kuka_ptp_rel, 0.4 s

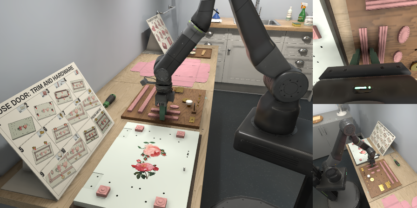R joints -29 44 100 0 35 8, 474 152 14, 0 0 -100, 35 -94 0, 29. Torso joints 501. Base. Camera -24 922 545, 51 -73 -46, -82 -57 0

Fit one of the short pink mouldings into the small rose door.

PTP_REL {A1 -0.01, A2 0.12, A3 -0.08, A4 -0.02, A5 0.07, A6 0.02}
GRIP(0.0)
